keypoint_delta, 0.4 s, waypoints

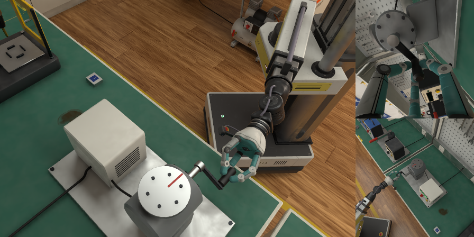R 165 658 293, -59 10 -80, 64 67 -38, 19, tips 0 -16 145, 18 10 147, -14 8 145. Camera 785, 4 82 58, 100 -5 0

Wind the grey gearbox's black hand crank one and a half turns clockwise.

R503485499509491495492451501t500507497i484491492m511493494
